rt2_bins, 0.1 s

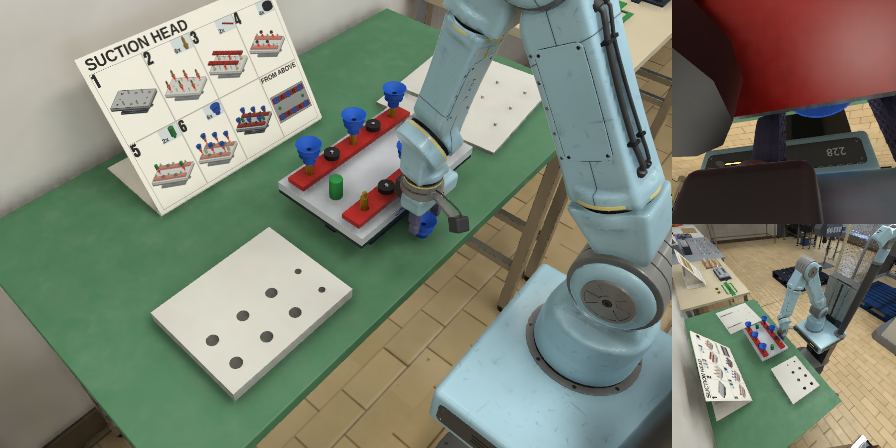R 380 -7 42, 0 0 -100, -2 -100 0, 51. Base. Camera 31 583 769, 46 -50 -73, -74 -67 0

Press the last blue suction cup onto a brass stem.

0 128 128 128 128 128 128 203 128 128 128
